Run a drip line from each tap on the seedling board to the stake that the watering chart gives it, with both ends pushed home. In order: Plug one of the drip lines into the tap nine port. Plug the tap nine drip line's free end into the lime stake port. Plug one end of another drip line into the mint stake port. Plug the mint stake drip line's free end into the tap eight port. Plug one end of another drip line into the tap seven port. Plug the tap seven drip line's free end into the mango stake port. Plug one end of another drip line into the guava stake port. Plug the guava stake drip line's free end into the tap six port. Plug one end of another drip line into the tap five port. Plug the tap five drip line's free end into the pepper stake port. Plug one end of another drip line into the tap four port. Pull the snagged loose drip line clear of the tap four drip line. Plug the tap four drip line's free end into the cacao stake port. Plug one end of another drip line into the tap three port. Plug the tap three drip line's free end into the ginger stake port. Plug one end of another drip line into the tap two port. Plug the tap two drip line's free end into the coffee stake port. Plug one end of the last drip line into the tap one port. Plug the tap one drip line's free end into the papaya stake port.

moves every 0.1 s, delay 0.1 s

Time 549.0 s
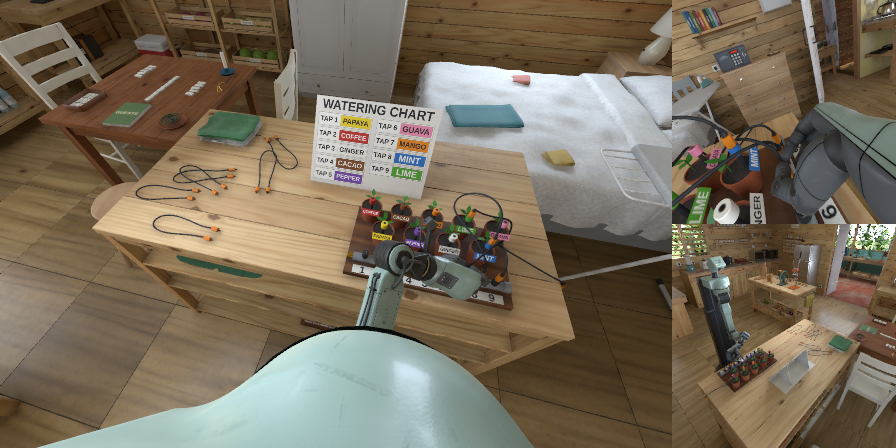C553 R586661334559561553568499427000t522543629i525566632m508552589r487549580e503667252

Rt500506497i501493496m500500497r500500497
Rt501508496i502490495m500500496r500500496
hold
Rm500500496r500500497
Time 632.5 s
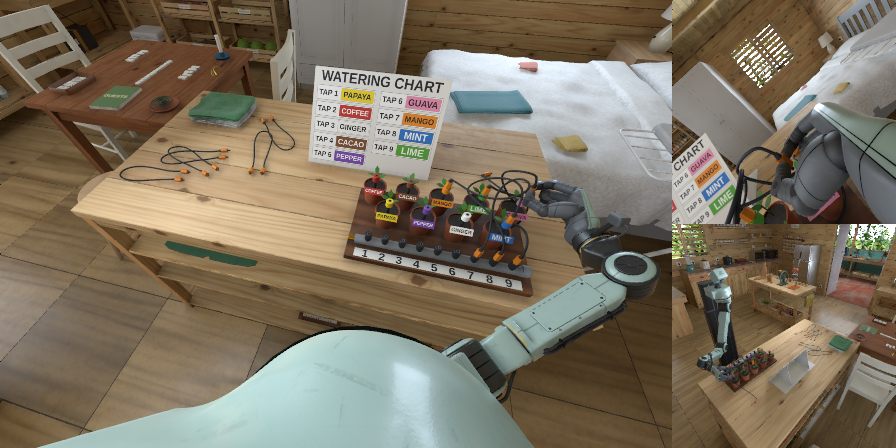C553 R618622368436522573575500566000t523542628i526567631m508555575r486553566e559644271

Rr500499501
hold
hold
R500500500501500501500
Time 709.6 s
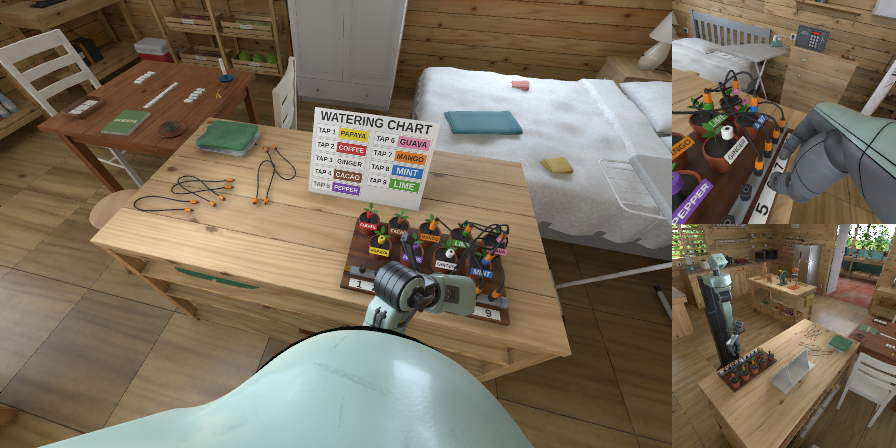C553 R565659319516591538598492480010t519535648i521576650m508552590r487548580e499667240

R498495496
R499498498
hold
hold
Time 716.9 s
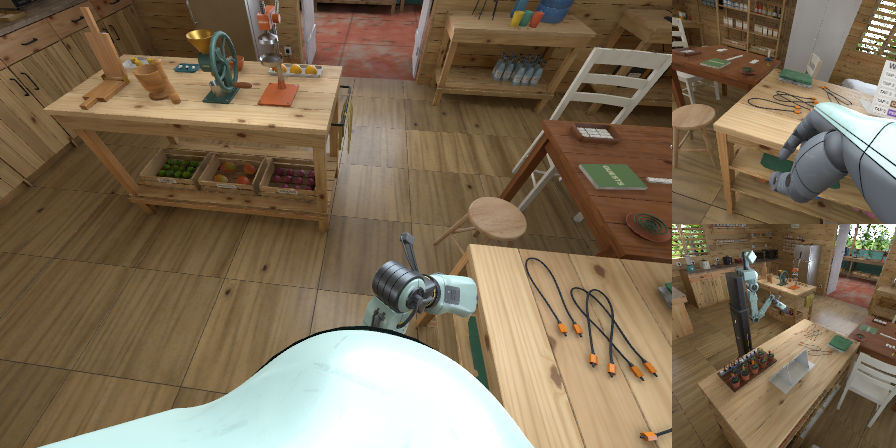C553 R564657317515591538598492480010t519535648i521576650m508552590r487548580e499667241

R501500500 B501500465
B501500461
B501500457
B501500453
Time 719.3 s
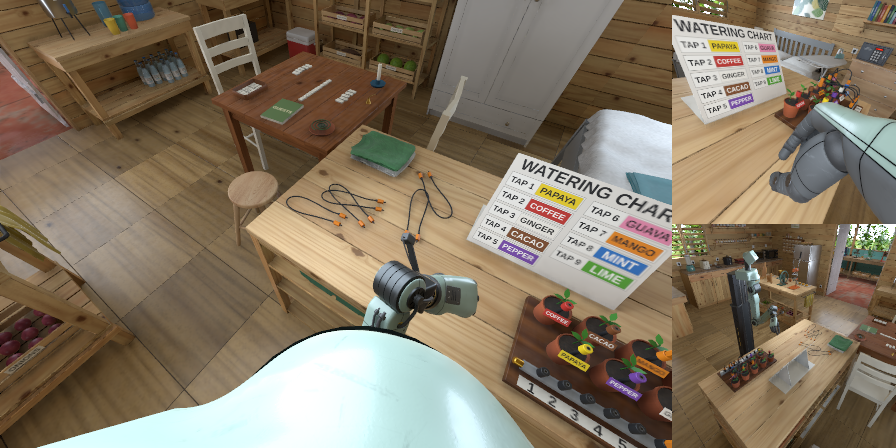C553 R565657317515591538597492479010t519535648i521576650m508552590r487548580e499667241

B502500446
B502500449
B501500452
B501500456
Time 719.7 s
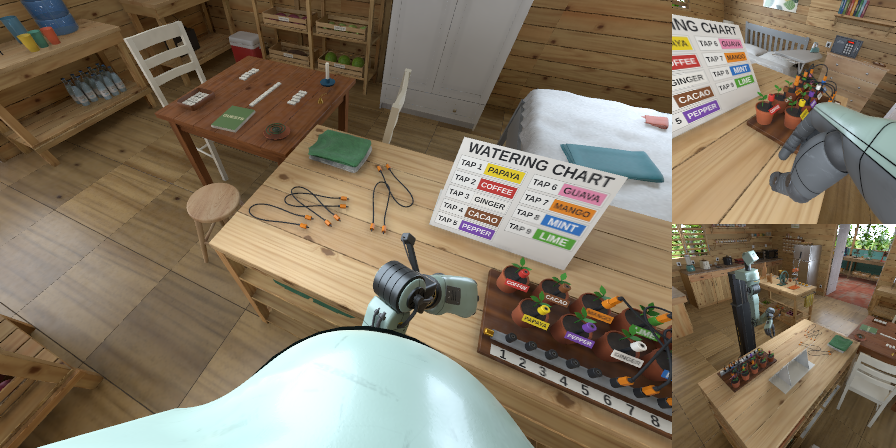C553 R565657317515591538597492479010t519535648i521576650m508552590r487548580e499667241

B501500461
R499500500 B501500465
B501500469
B501500474
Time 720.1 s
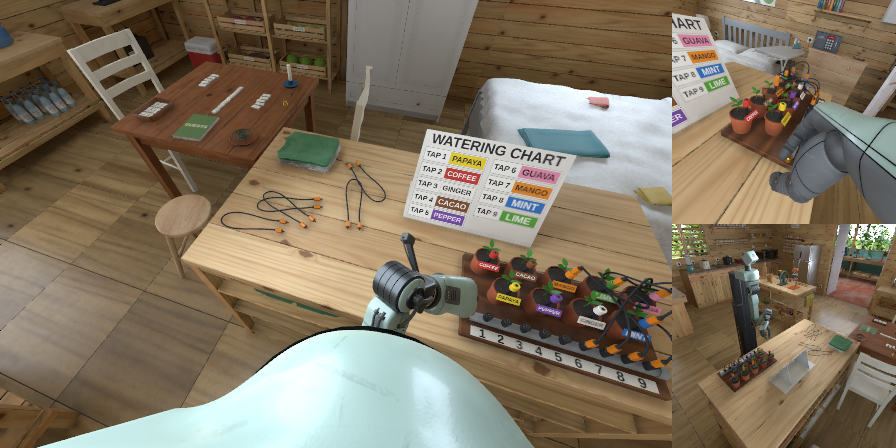C553 R564657317515591538597492479010t519535648i521576650m508552590r487548580e499667241

B501500479
B501500483
R499500501500499500500 B500500488
B500500493
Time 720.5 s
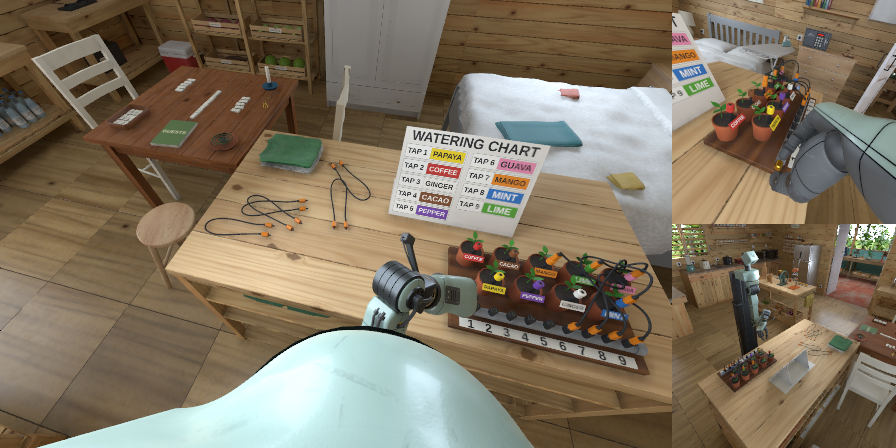C553 R564657317515591538598492479010t519535648i521576650m508552590r487548580e499667241

hold
hold
hold
Rt500498501i499504501
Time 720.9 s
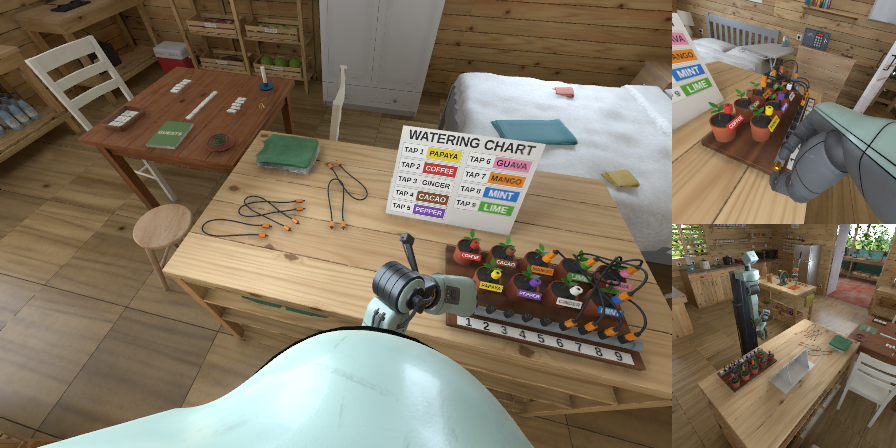C553 R564657317515591538598492480010t519535648i521576650m508552590r487548580e499667241

Rt500486503i499518503
Rt500469503i499534502
Rt500461499i499539498
Rt500466496i500529495
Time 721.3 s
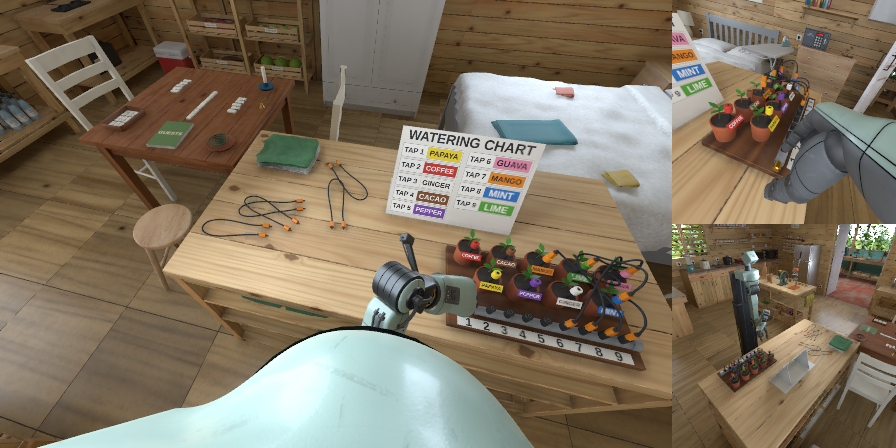C553 R564657317515591538598492480045t519513652i519603653m508552590r487548580e499667241

hold
hold
hold
hold
R496500505499498500500t501501500i500501500
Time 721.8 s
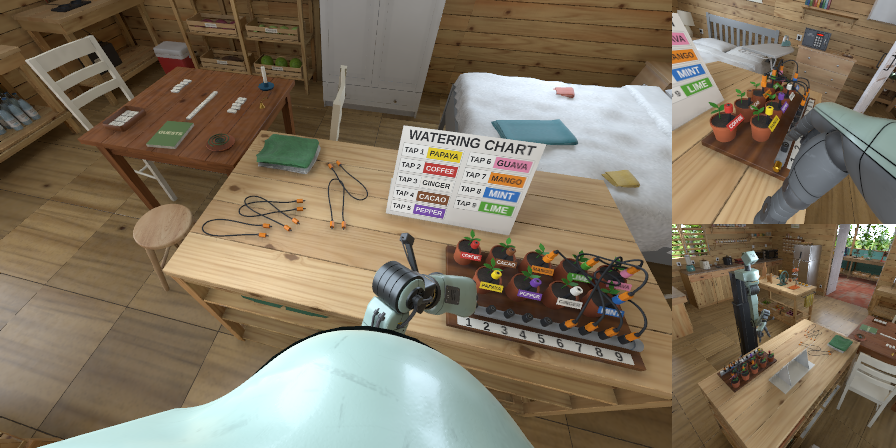C553 R564657317515591538598492480080t519487647i520620650m508552590r487548580e499667241

R492500510499495499500t500504501i500497500
R487500517498493499500t500507501i500494500
R482501523498490499500t500509501i500491500
R476500529497487498500t500510501i500491500
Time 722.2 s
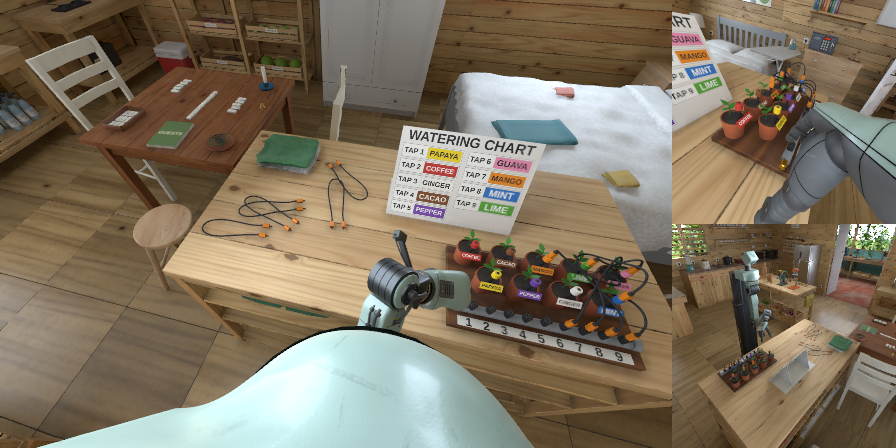C553 R561657322514592537599491486074t519491648i520616650m508552590r486548580e500667242

R471500533497486498500t500511500i500490500
R468500534497485498500t500511500i500490497
R467501533497484497500t500510499i500489491
R465502531497484497500t500508496i501490486
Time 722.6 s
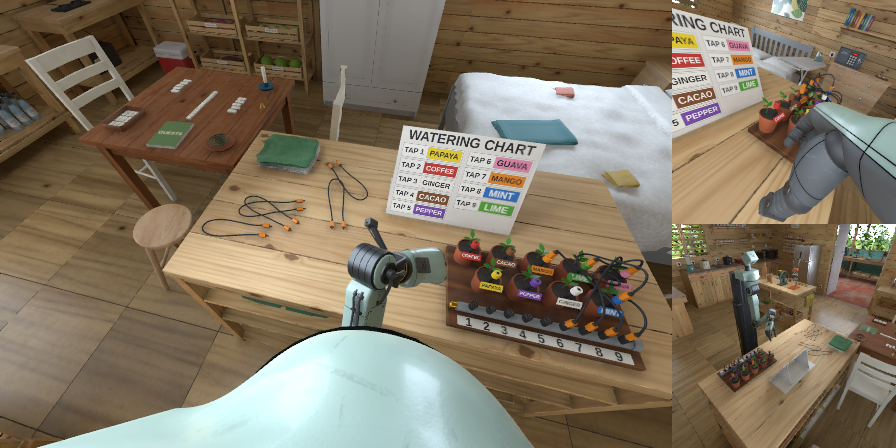C553 R549657336510593535599487507054t520505649i520603650m508552590r487548580e501667247

R463503529496485498500t500509490i502491484
R460503527496485498500t502511483i502492489
R459502525497485497500t502509484i502491495
R459501524497485497500t501508490i501490499
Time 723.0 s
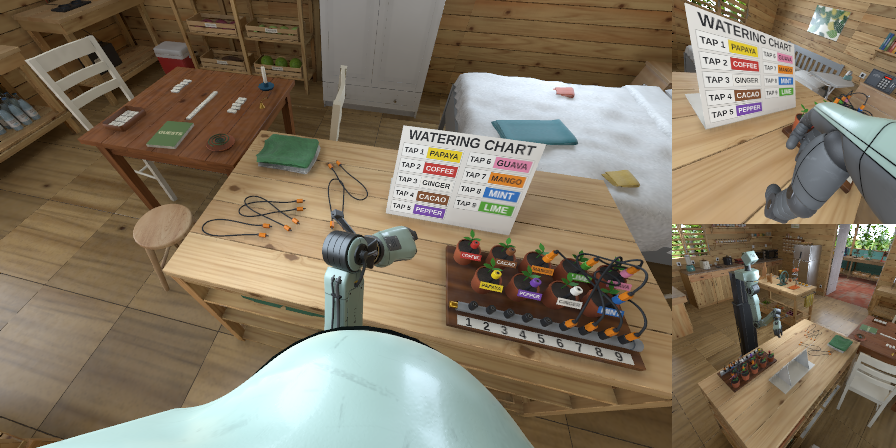C553 R532658349507595531594483530033t521518639i522589631m508552590r487548580e500667253

R458501523497485497500t501508496i501495500
R457503523497485497500t500509499i500495500
R458505522497486497500t500507500i500497500
R458505520496486497500t500502500
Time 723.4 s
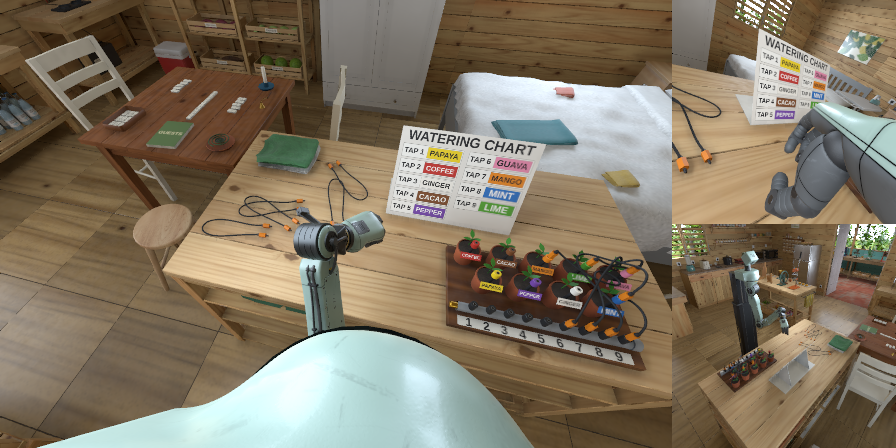C553 R514659359506596527583480551018t522529629i523580630m508552590r487548580e497666259

R458504519496486497500t500501500
R457503519496487496500t500502500
R456503518496487496500t500500499i500498499
R455504515496487496500t501504498i501495498m500500497r500500498
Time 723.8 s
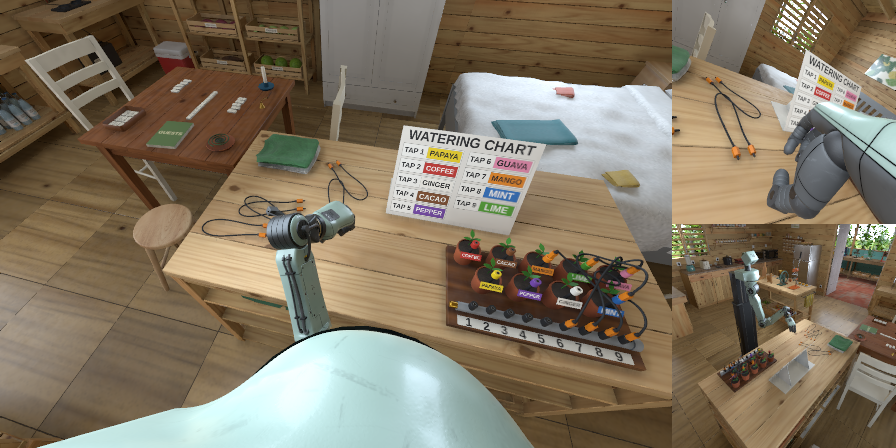C553 R495661368508597522570479568013t522532629i523578630m508552590r487548580e492664266

R454505513496487495500t500500499i500499500m499500500r500501500
R454505512496487495500t500503499i500498499m500500499r500500499
R454506512495487495500t500500501i500503501m500500501r500500501
R454508510495487495500m500500501
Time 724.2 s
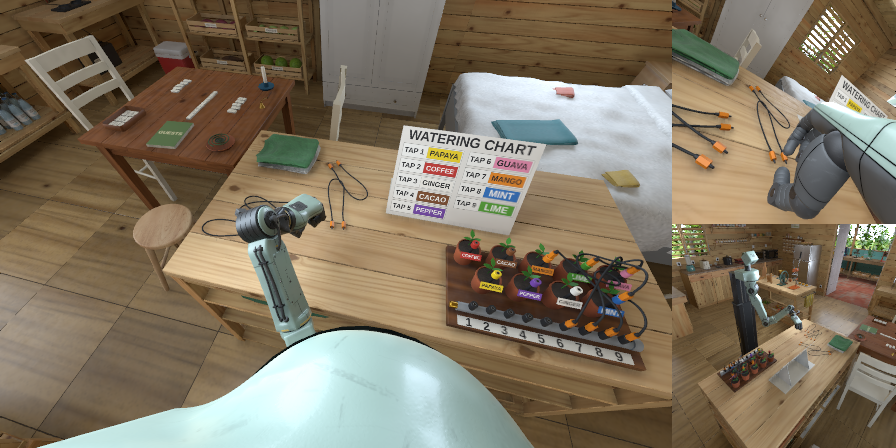C553 R475663374512598518553479582010t522534627i524575630m508552589r486549579e485662273

R454510508494488494500
R457513507493489493500
R461516506492489492500
R466521506491490492500
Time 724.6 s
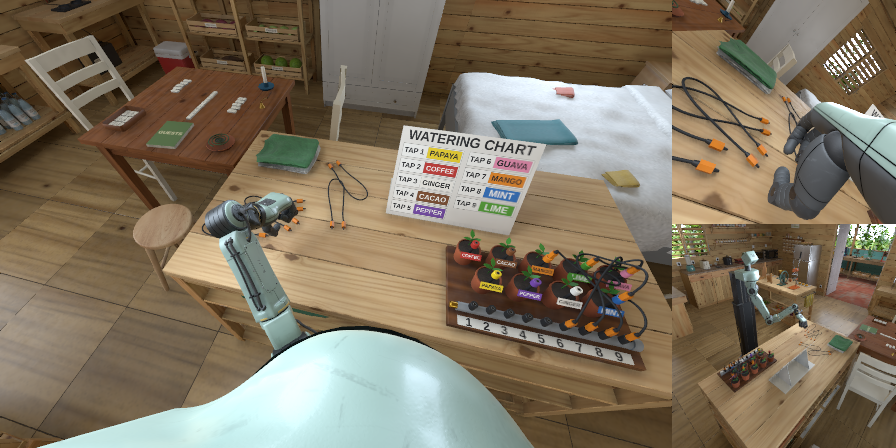C553 R455667378520597511536483592011t522535628i524578630m508552590r487548580e477658279

R470523506491491492500
R477522505492493493500
R483519503494495494500
R489514502495496496500
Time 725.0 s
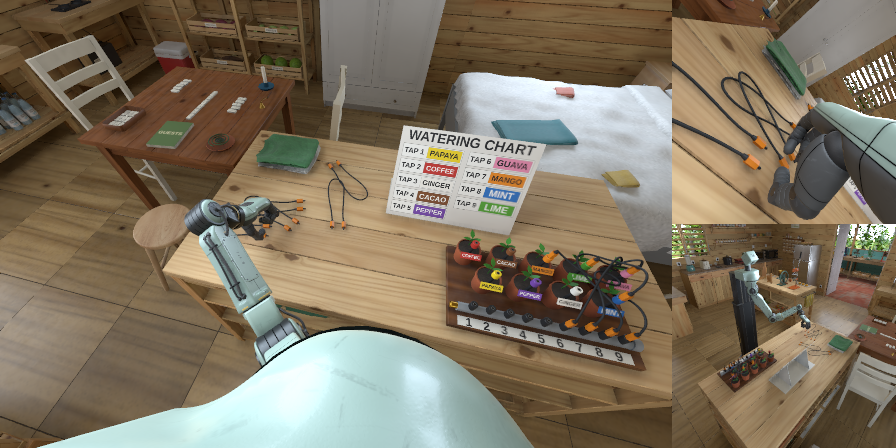C553 R442677381532595501521492597011t522535628i524578630m508552590r487548580e469653284

R492509501496497497500
R496505500
R499502500
hold
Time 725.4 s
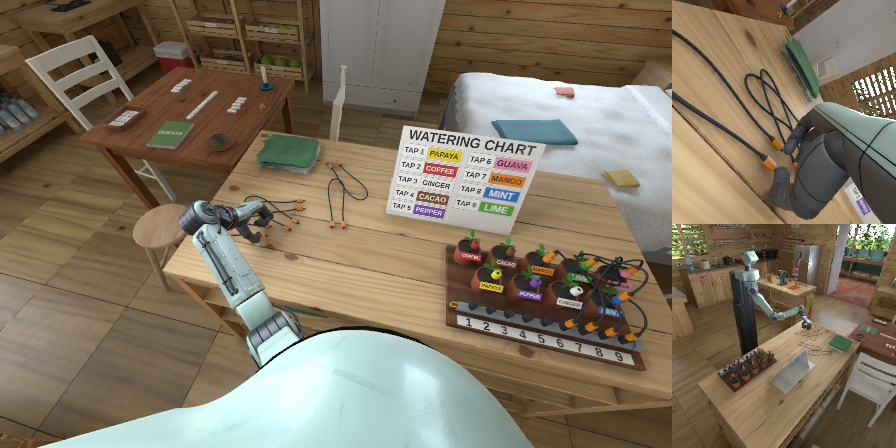C553 R438682381537593496517497599011t522535628i524578630m508552590r487548580e466651286

hold
hold
R500501500
R500502500500501500500
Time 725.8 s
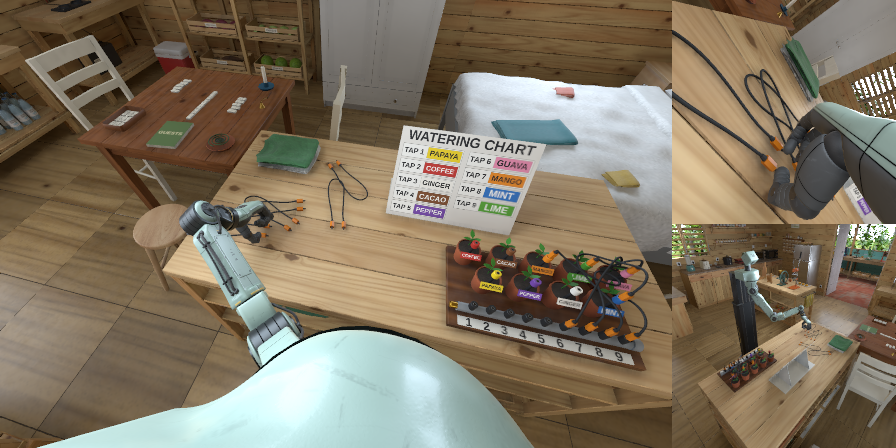C553 R438682381537593497517497599011t522535628i524578630m508552590r487548580e466651286

R500504500
R499505500500501499500
R499506499500502499500
R499507499500502500500
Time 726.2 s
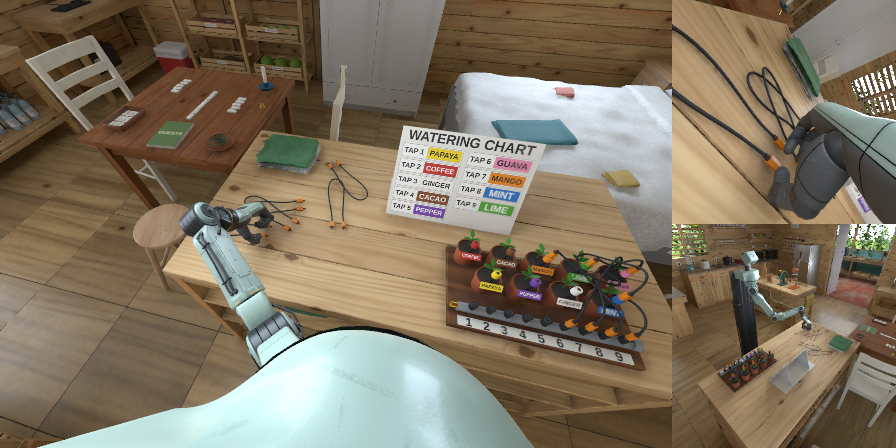C553 R438684381538593496519497598011t522535628i524578630m508552590r487548580e466651286

R500507499
R500507498
R500505496
R499503494
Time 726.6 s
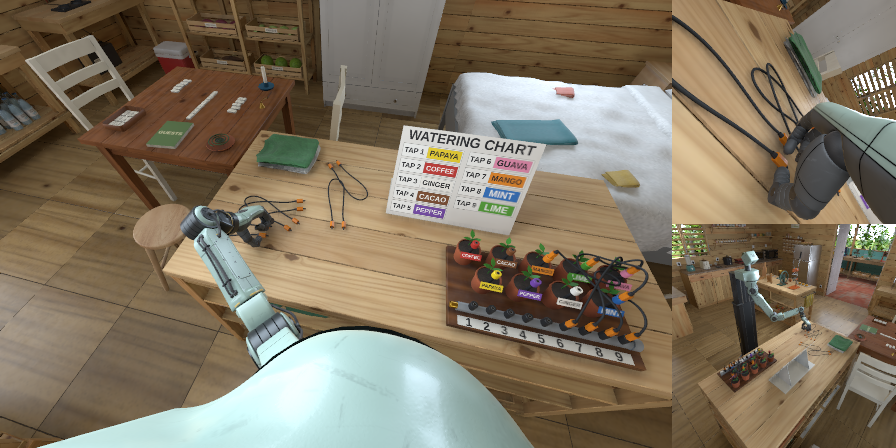C553 R438687380537593495520497598011t522535628i524578630m508552590r487548580e466651286

R499503494
R500503495
R500502496
R499501498
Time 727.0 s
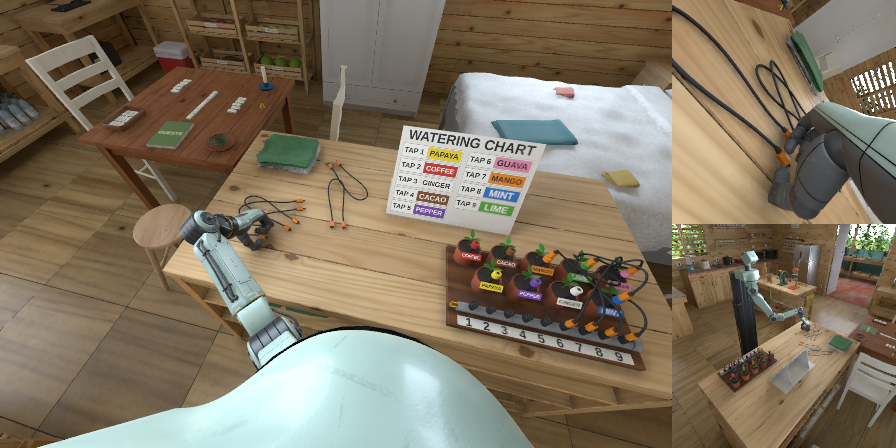C553 R437688378537593496520497598011t522535628i524578630m508552590r487548580e466652284

R499501499i499500500
hold
hold
hold
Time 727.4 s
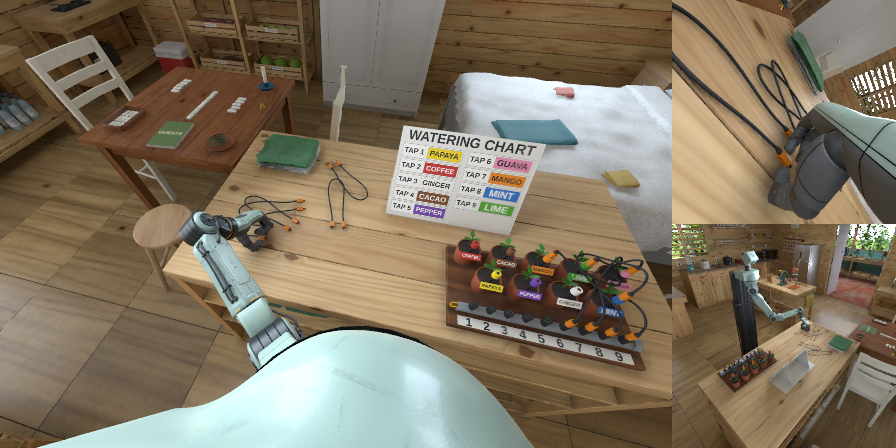C553 R437688378537593495520497598011t522535628i523578630m508552590r487548580e466653283

hold
R499501500500501500500
hold
R500501500
R500501500
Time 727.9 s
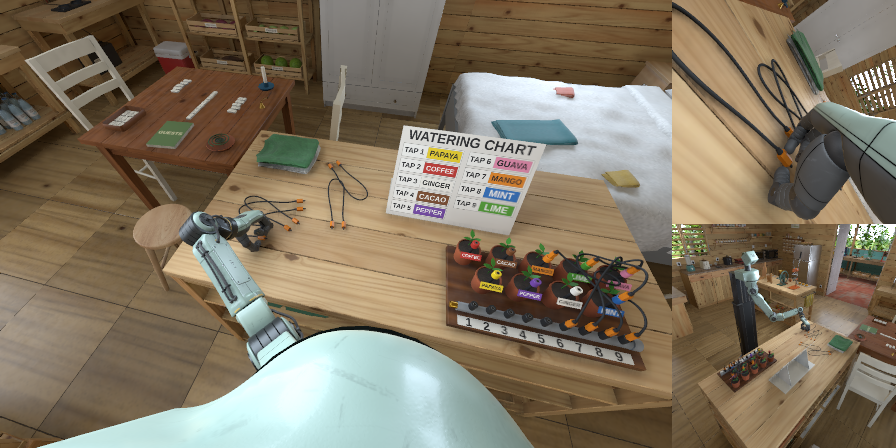C553 R437689377537593495521497598011t522535628i523578630m508552590r487548580e466652284

R500501500
R500501500
R500501500
R500501500
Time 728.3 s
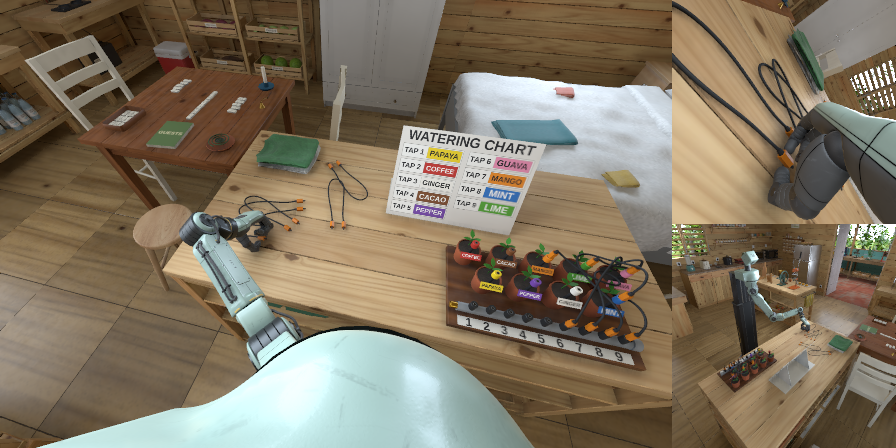C553 R437689378537593495521497598011t522535628i523578630m508552590r487548580e466652284

hold
hold
Rt500503500i500497500
Rt500505500i501495500
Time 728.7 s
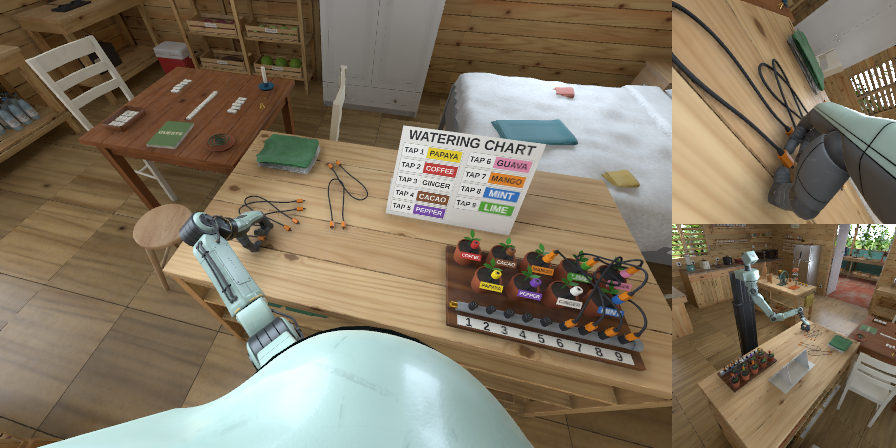C553 R437689378537593495521497598011t522535628i523578630m508552590r487548580e466652284

hold
Ri501495500
R500501499i500496500
Ri500496501
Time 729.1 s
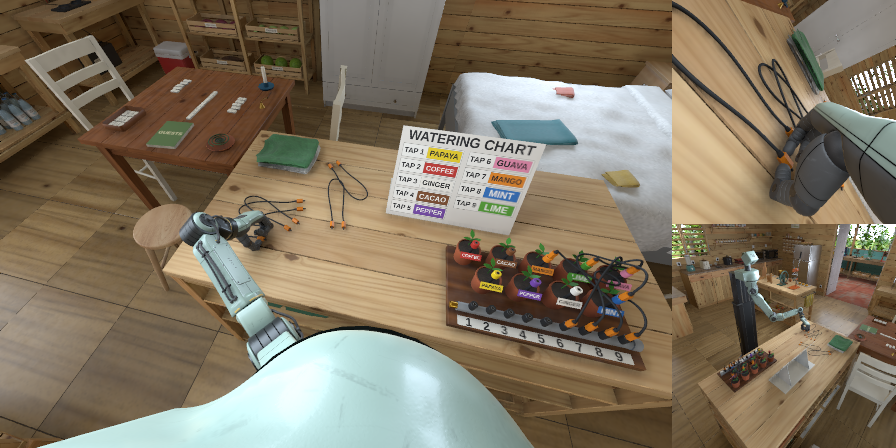C553 R437689378537593495521497598003t522540628i524573630m508552590r487548580e466652284

Rt500501501i500496501
Rt500499500i500499500
Rt500502498i500498498m500500498r500500498
Rt501504497i501497497m500500496r500500496
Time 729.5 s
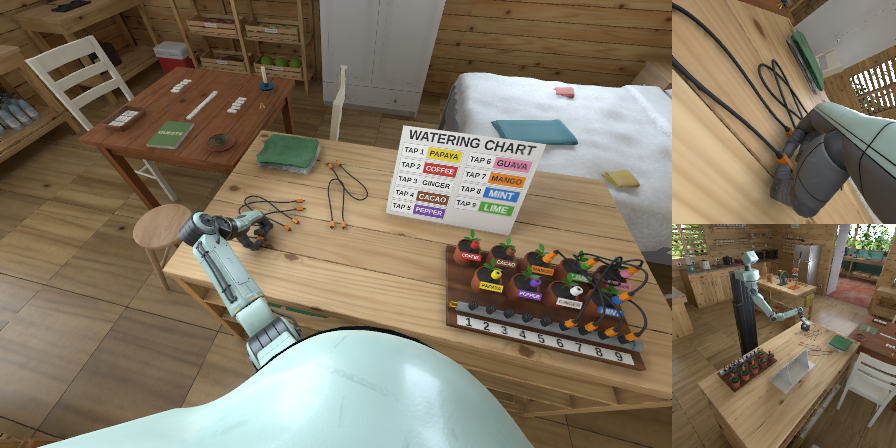C553 R437689378537593495521497598003t522539629i524570631m508552590r487548580e466652284

Rt501505498i501496498
R500501500m500500496r500500496
Rt500502500i500498500m500500496r500500497
Rt500501500i500499501m500500496r500500497
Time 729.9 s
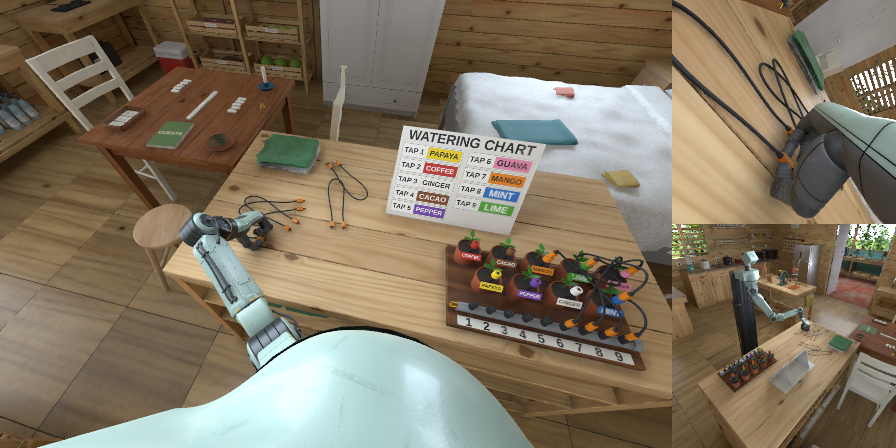C553 R437689378537593495521497598001t522541627i525570629m508552585r487549575e466653284

R500500500t500504499i500496499m500500496r500501497
R500498501t501508497i501493497
R501495501t502513494i502489494m500501497r500501498
R501492500t501508497i501493497m500501497r500501497
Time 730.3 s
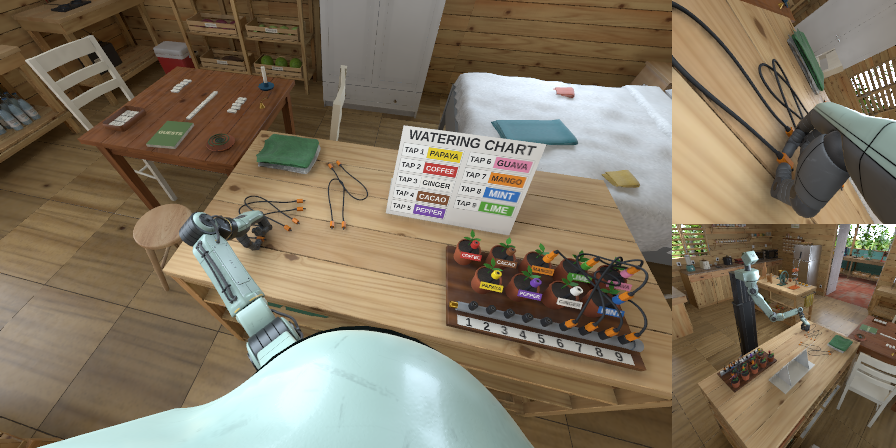C553 R437689378537593495521497598000t522541628i524569630m508552580r487550571e466652284

R500490499t501505498i501495498m500501497
R500489499m500501497r500501498
R500492500r500501499
R500497500r500501499
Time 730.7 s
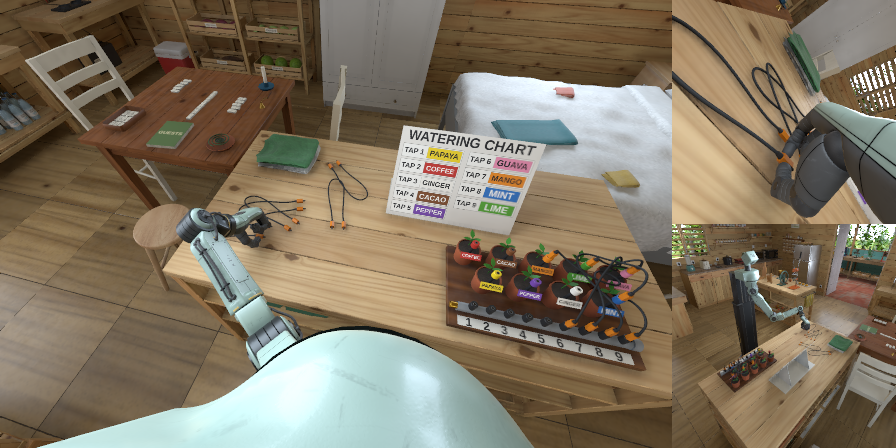C553 R437684377537593495521497598001t522541628i525569630m508554576r486551568e466652284

R500499500
hold
hold
R502498499502500501500t501508496i501492496
R505494497504501503500
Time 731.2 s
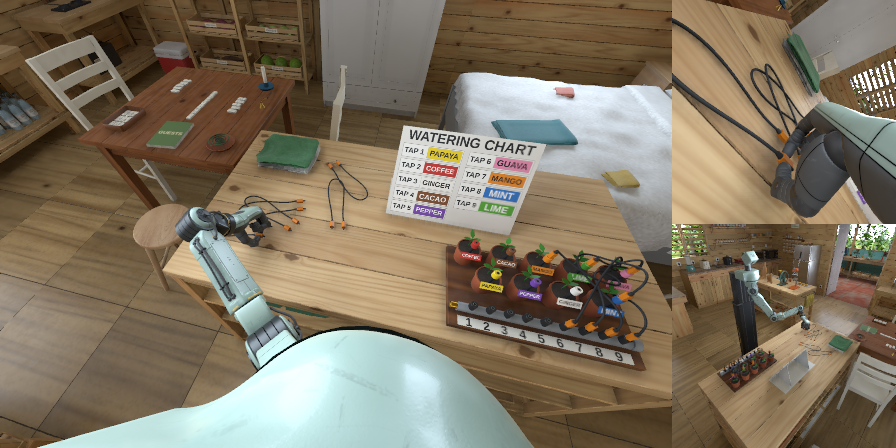C553 R437684377537593495521497598001t522541628i525569630m508554576r486552567e465652284

R508491495505502504500t502510496i502490496
R511489494506502505500
R513485494509502507500
R516482493510503508500
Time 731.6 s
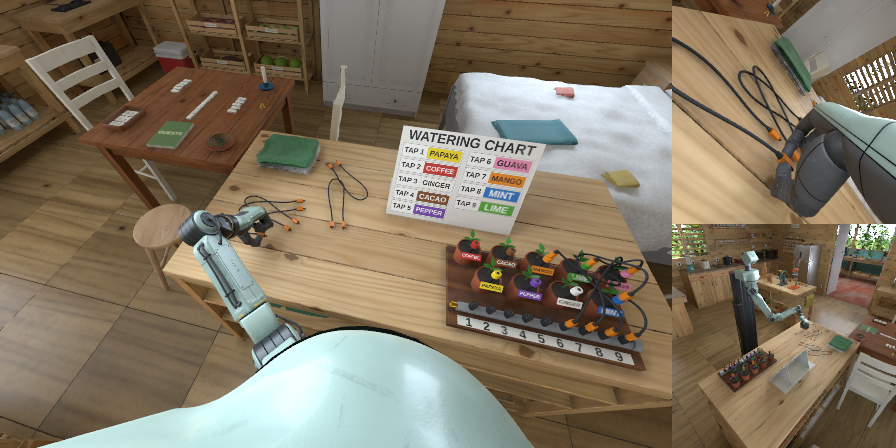C553 R440680376532595502523491597001t522541628i525569630m508554576r486552567e469655280

R518481492510504508500t502513494i502489494
R520481491511504508500t502515493i502487493
R522482491511504508500t502517492i502485491
R523482490510505508500t503519490i503483489
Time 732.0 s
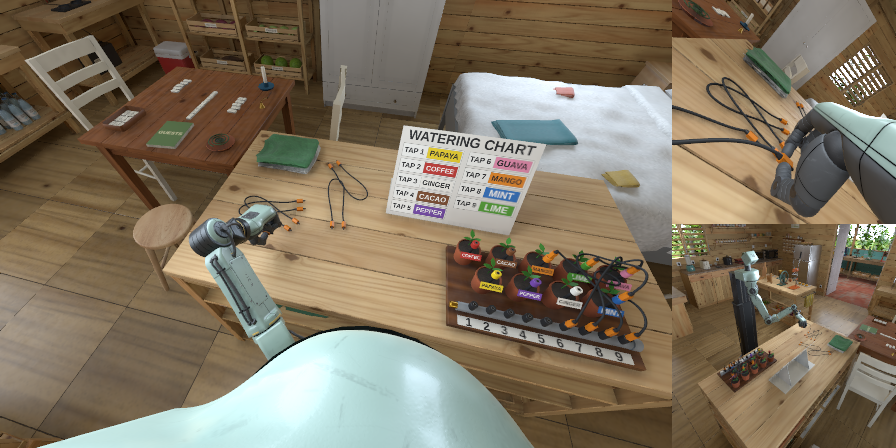C553 R447672373519597516530478593001t522542628i525569630m508554576r486552567e477661272

R524483490510506508500t503520489i501481488
R527484491510506508500t505520489i497481487
R531484491509507508500t506520489
R534484490509508507500t507520489
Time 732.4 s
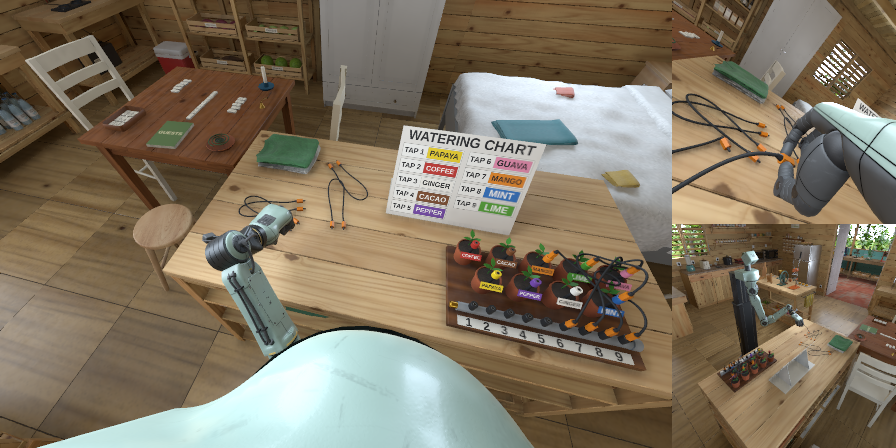C553 R458664369509595530540469586000t520544627i526569630m508554576r486552567e486664263

R536486489509508507500
R536488490509509507500
R537488491509509506500
R537488491509509505500
